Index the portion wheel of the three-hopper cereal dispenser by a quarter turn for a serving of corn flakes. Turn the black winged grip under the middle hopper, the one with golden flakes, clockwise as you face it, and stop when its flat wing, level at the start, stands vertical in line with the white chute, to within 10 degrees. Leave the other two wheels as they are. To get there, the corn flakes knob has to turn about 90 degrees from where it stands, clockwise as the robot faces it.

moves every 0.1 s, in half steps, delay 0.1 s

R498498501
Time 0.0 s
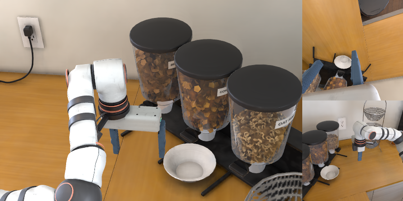C537 R471702468500600500401500517096e457671406

R493494504
R496484502e503490501
R502470499e508486503
R502460499e503464501
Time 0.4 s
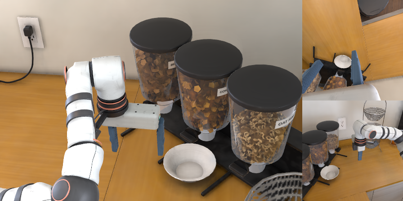C537 R470699468500600500401500517096e456669406

R498450501e488436499
R495448503e488438499
R495454503e498456501
R498460501e505466502
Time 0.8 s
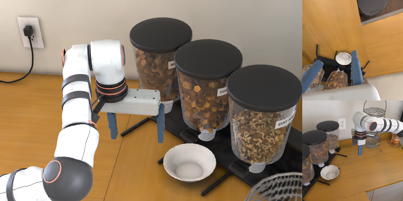C537 R470689468500600500401500517096e454657405

R501462502e505468502
R498458501e501460502
R496458502e501462502
R496460502e505466502
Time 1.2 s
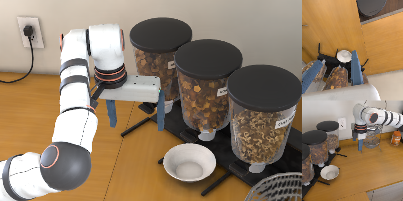C537 R471680468500600500401500517096e454649405

R498458501e503464501
R498460501e503464501
R498466501e510478502
R496476502e518498504
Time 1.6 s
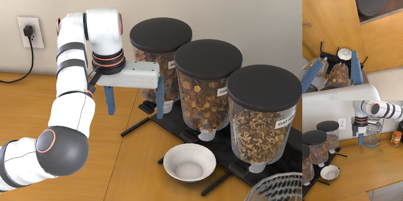C537 R471671468500600500401500517096e454640405

R496490502e513506503
hold
hold
hold
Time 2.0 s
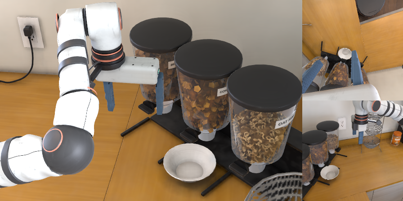C537 R471669468500600500401500517096e457639406

hold
R499500503
R505506506501500497500
R515514512501502493500
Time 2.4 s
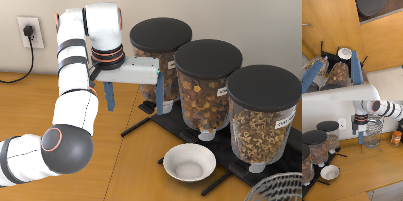C537 R471670468500600500401500517096e456639406

R524524521501504488500
R533534528502506486500
R541540535503506480500
R548548540506508477500
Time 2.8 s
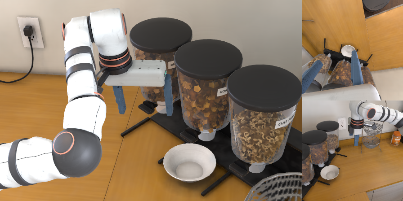C537 R478676473509600501402509520096e459644409

R549556547508508476500
R549562551510508472500
R545562551513510469500
R538562552515510468500e507588526
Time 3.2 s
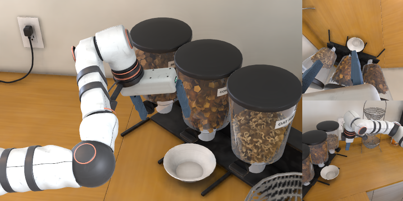C537 R489689482528596506407525527096e463658415

R532562549517512468500e499594523
R525560543520512469500e489598522
R517556536520512469500e483598515
R508548528520512469500e474594511
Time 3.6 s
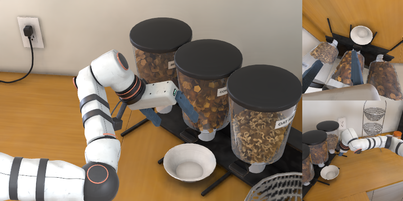C537 R496703492550586514418542539096e463678421

R499542521521512471500e467590506
R493536513522512473500
R488528504518512475500
R487522496518512477500
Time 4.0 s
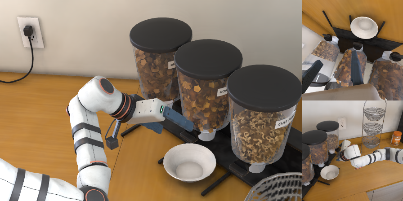C537 R496711495568570520432550553096e457696422

R486516494515512481500
R485512492512510485500
R485508492509508486500
R489504492506506490500
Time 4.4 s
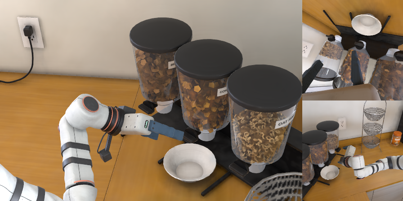C537 R494715494579558521444553564096e448709421

R493502495504504495500
hold
hold
R498500501499500498500
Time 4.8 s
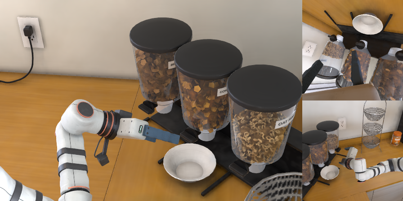C537 R493715493581555520448553567096e445713421

hold
R496498502499498498497
R499502503498496496500
R504506503495494491493
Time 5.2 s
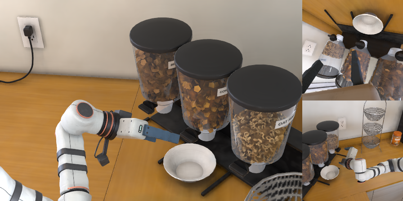C537 R493715493582554521448554566095e444713421

R505506504494490488500
R505508506493488486494
R508510507491488482500
R508512507490486480494
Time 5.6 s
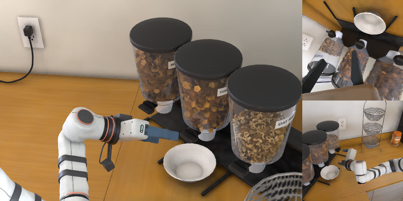C537 R495717494585547524449563559083e443714418

R510512506489484479500
R513512507488482477493
R512512510488482477500
R512514510488480477492
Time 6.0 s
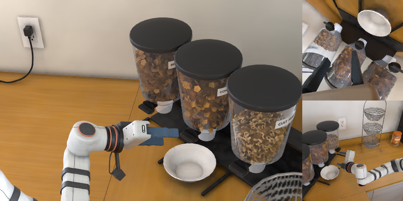C537 R498720495588535531454576546070e442715414

R512514510487480475500
R512514510486480473493
R510516511486480473500
R511516512487480475493
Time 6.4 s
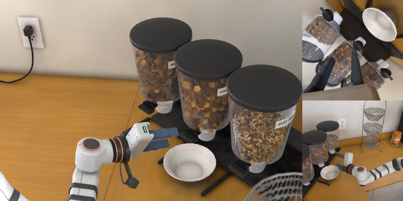C537 R501723497588522541464588530054e442714410

R510518511487480475500
R510516511487480475493
R509514509486480478500
R509512509487482480495
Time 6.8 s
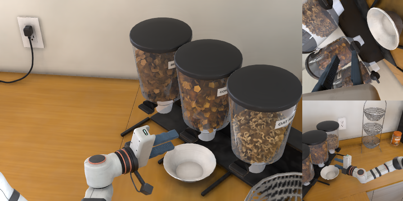C537 R503727500585510552479596516040e442713407

R506512508490484480500
R506512508490484480495
R506512508489486483500
R504510507491488487500
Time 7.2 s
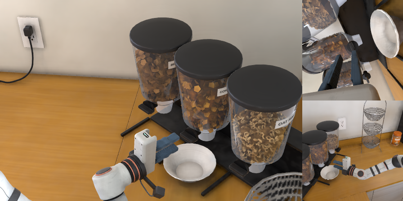C537 R505730501579503562492600505030e444710407

R503506505494490488500
R502506504495492491500
R499504503497494495500
R498500501499498498497
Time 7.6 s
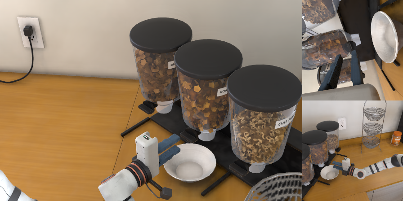C537 R507732502575500567500600500030e446709407

hold
hold
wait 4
R496496500
hold
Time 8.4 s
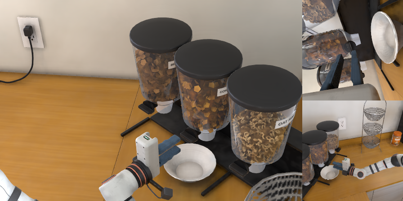C537 R507732502574500567501600500027e446709407

hold
hold
R499498503
R504498507
R506498508
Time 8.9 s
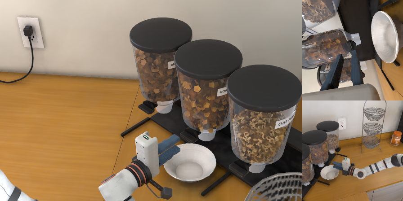C537 R506732503574500567501600500027e446709407

R506498508
R505500506
R504498507
R506498508
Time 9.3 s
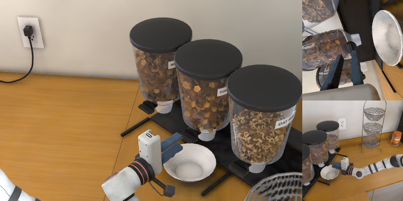C537 R508732504574500567501600500027e446710409

R506498508
R506498508
R505498506
R505496506
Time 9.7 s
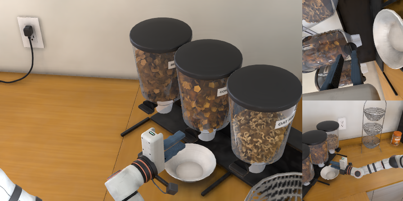C537 R510732506574500567501600500027e446710412

R506496508
R506498508
R506498508
R505498506
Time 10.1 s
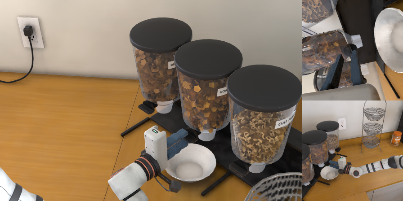C537 R512732508574500567501600500027e446711414

R505496506
R505498506
R505498509501500502500
R503498505
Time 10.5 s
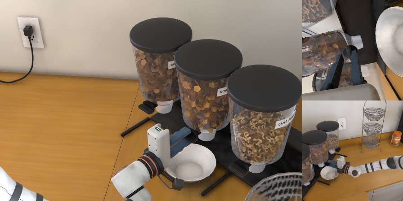C537 R514732509574500567501600500027e446711416

hold
hold
hold
R498498501500500500487
R498496501
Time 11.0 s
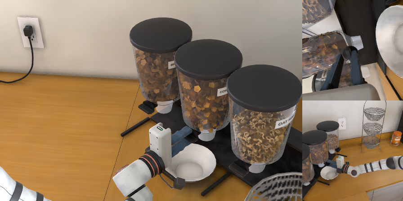C537 R515732510574500567500600500027e446711417

hold
hold
R496498500499500498485
hold
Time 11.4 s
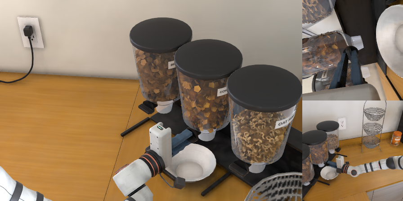C537 R515731510574500567500600500010e446711417

hold
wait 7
R496498500505500504500
R496498502509500509500
R496498502514500513500
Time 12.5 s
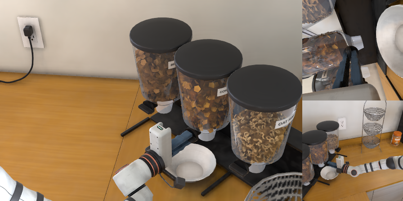C537 R515731510574500567499600501009e446711417

R496498502517500516500
R496498502521500518500
R496496502523500522500
R496496502524500521500
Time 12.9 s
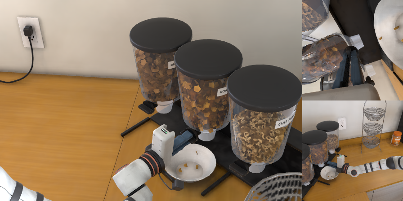C537 R515731510574500567487598514009e446711417

R496496502524500521500
R496496502524500521500
R496496502524500521500
R496496502524500521500
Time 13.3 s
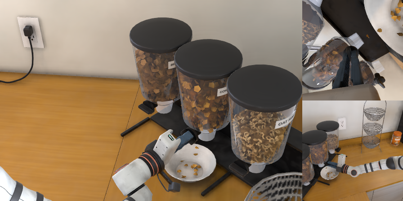C537 R515731510574500567471590532009e446711417

R496496502524500521500
R496496502524500521500
R496496502524500521500
R496496502524500521500
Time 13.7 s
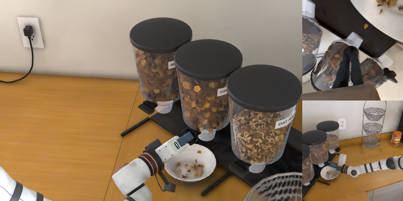C537 R514731511574500567457576548009e446711417

R496496502524500521500
R496496502524500521500
R496496502524500521500
R496496502524500521500
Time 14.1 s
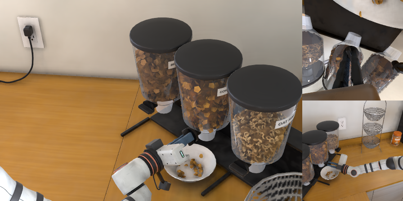C537 R514731511574500567445557561009e446711417

R496496502523500522500
R496496502523500522500
R496496502524500521500
R496496502524500521500
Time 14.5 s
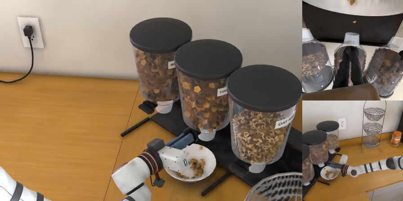C537 R514731511574500567437535570009e446711417

R496496502523500522500
R496496502521500518500
R496496500518500518500
R496496500514500513500
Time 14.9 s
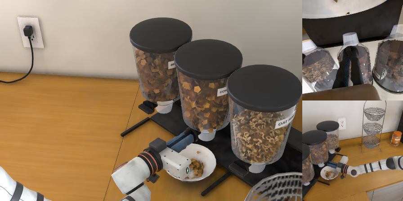C537 R514730511574500567433511574009e446711417

R496496500509500509500
R496496500505500504500
R496496500503500501500
hold
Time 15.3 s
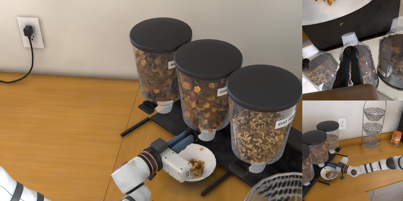C537 R514730511574500567433500574009e446711417

R496496500500500500500
hold
hold
hold
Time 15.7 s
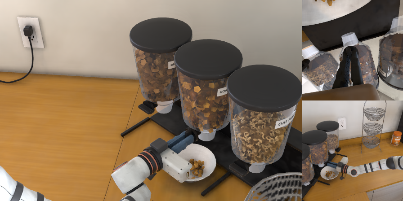C537 R514730511574500567433500574009e446711417

hold
hold
hold
R496496500500500500524
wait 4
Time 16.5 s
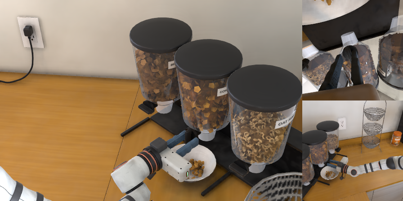C537 R514730511574500567433500574034e446711417

R498500501
R495500503500500500514
R488500499
R483498493499500498520
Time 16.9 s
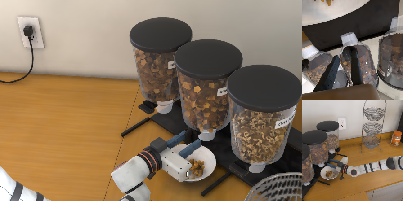C537 R514730511574500567433500574047e446711417

R476498483
R469498475500500500523
R464498469
R457496464502500499514
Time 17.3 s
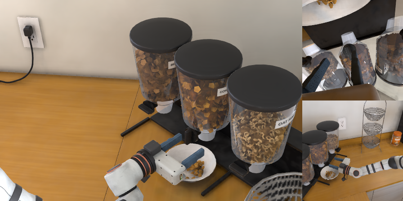C537 R509730508574500567433500574082e445711412

R453496461
R453498461
R459498465
R464498469
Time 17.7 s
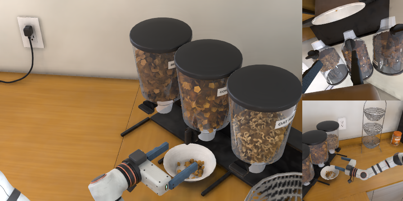C537 R499730499575500567433500575096e446707402

R470498477
R478498484
R489500492
hold
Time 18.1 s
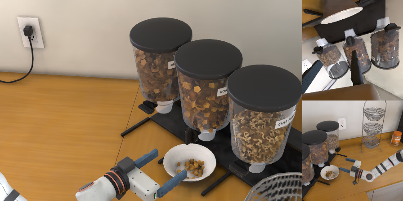C537 R493730494575500567433500575096e447703397

hold
hold
hold
hold
